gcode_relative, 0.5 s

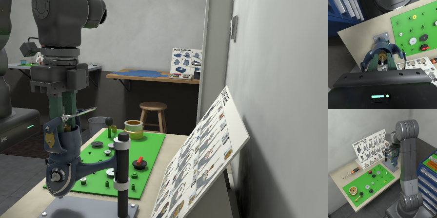R 477 -273 197, 0 0 -100, 21 98 0, 25. Base. Camera 747 -768 373, -13 96 -25, 99 15 5

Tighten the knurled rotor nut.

G91 G1 X-0.4 Y-0.1 Z0.2 A0.0 B0.0 C0.1 S39.7
